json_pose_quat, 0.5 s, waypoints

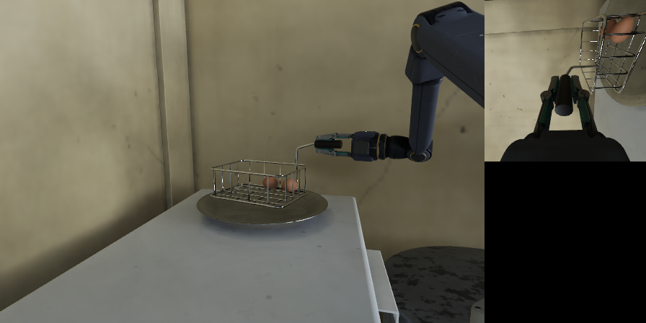R 678 -188 228, 88 48 0, -1 2 -100, 21. Camera 43 398 326, 87 -46 -16, -47 -88 -3
{"arm": {"position": [0.678, -0.188, 0.228], "rotation": [0.613, -0.604, 0.365, -0.354], "gripper": 0.021}}

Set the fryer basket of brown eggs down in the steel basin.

{"arm": {"position": [0.683, -0.192, 0.222], "rotation": [0.622, -0.596, 0.360, -0.359], "gripper": 0.012}}
